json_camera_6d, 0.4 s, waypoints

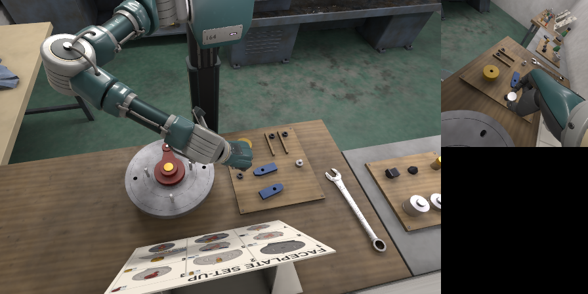R 39 44 754, -7 45 89, 95 -23 19, 9, tips 15 29 124, 16 63 125, 6 45 64, -10 42 56, -22 41 51. Base. Camera 734, 2 -58 -82
{"arm": {"position": [0.039, 0.044, 0.754], "rotation": [-0.293, -0.864, 0.409, 0.953, -0.232, 0.193], "gripper": 0.009, "thumb": [0.015, 0.029, 0.124], "index": [0.016, 0.063, 0.125], "middle": [0.006, 0.045, 0.064], "ring": [-0.010, 0.042, 0.056], "little": [-0.022, 0.041, 0.051]}, "base": [0.000, 0.000, 0.000]}

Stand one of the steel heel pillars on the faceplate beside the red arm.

{"arm": {"position": [-0.011, 0.038, 0.741], "rotation": [-0.373, -0.920, 0.122, 0.906, -0.333, 0.262], "gripper": 0.000, "thumb": [0.016, 0.043, 0.121], "index": [0.018, 0.049, 0.121], "middle": [0.006, 0.045, 0.064], "ring": [-0.011, 0.042, 0.056], "little": [-0.021, 0.041, 0.051]}, "base": [0.000, 0.000, 0.000]}
